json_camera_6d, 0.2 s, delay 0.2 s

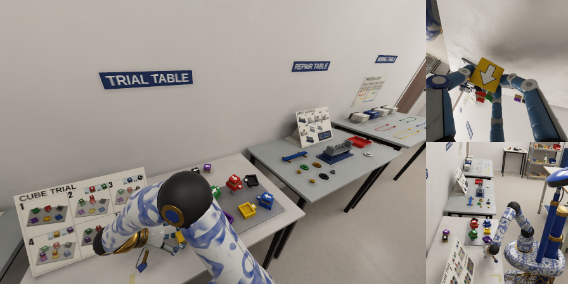R -147 375 578, 57 41 72, -58 -42 70, 35, tips 0 -51 147, 11 6 146, -12 6 146. Base. Camera 678, 0 -87 -50
{"arm": {"position": [-0.147, 0.375, 0.578], "rotation": [-0.585, 0.811, 0.002, -0.580, -0.421, 0.698], "gripper": 0.035, "thumb": [0.000, -0.051, 0.147], "index": [0.011, 0.006, 0.146], "middle": [-0.012, 0.006, 0.146]}, "base": [0.000, 0.000, 0.000]}

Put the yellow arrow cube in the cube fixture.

{"arm": {"position": [-0.124, 0.350, 0.576], "rotation": [-0.668, 0.740, -0.075, -0.568, -0.443, 0.694], "gripper": 0.021, "thumb": [0.000, -0.046, 0.146], "index": [0.009, 0.002, 0.144], "middle": [-0.010, 0.005, 0.145]}, "base": [0.000, 0.000, 0.000]}
